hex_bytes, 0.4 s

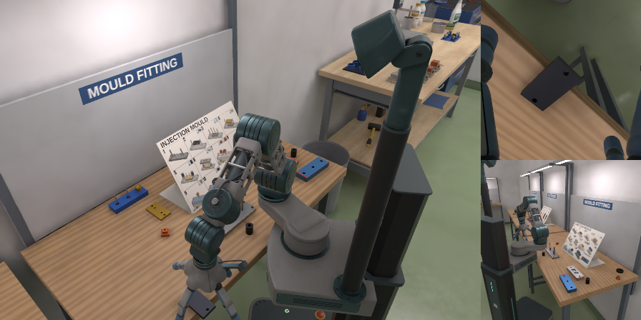R -104 887 582, -7 100 6, -66 0 -75, 160, tips 0 -94 158, 120 0 142, 0 93 158, -120 0 142. Base. Camera 1819, 0 59 81, 100 1 0

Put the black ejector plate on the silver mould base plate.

8008008008008008001EC8008C07FE8098007F280074C7FF800800800800800800
